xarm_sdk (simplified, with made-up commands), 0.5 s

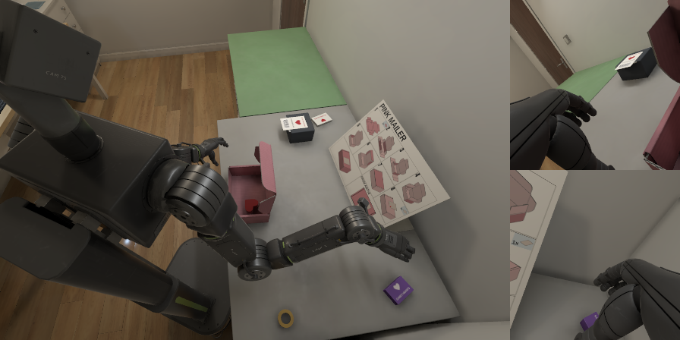R 255 -680 153, 20 -24 -95, -1 -97 24, 77, tips 12 -5 105, 17 84 106, 3 84 105, -11 85 102, -23 85 87. L 399 -43 117, 29 -23 -93, -95 6 -31, 74, tips 13 4 104, 18 -82 105, 4 -82 105, -11 -83 102, -23 -82 89. Base. Camera -84 -406 867, 51 23 -83, 37 -93 -3
right.set_servo_cartesian([254.9, -679.6, 153.0, 165.8, -11.1, 2.0])
right.set_gripper_position(814)
right.move_thumb(12.3, -5.5, 104.7)
right.move_index(17.3, 84.1, 105.6)
right.move_middle(3.1, 84.5, 105.5)
right.move_ring(-10.6, 84.9, 102.5)
right.move_little(-23.2, 84.9, 87.4)
left.set_servo_cartesian([399.4, -43.0, 116.7, -161.3, -11.7, -97.3])
left.set_gripper_position(776)
left.move_thumb(12.6, 3.8, 104.4)
left.move_index(17.8, -82.3, 105.0)
left.move_middle(3.8, -82.4, 105.0)
left.move_ring(-10.8, -83.0, 102.1)
left.move_little(-22.9, -81.9, 88.9)
base.move(0.0, 0.0, 0.0)

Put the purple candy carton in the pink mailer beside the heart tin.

right.set_servo_cartesian([180.5, -768.7, 103.5, 170.8, -6.7, -20.6])
right.move_thumb(12.4, -4.9, 104.8)
right.move_middle(3.2, 83.9, 105.4)
right.move_ring(-10.6, 84.3, 102.4)
right.move_little(-23.1, 84.9, 87.4)
left.set_servo_cartesian([399.6, -42.8, 116.6, -161.3, -11.7, -97.3])
left.set_gripper_position(775)
left.move_thumb(12.5, 3.8, 104.4)
left.move_index(17.8, -83.0, 105.3)
left.move_middle(3.8, -82.2, 105.0)
left.move_ring(-10.8, -83.1, 102.1)
left.move_little(-23.1, -83.3, 88.9)
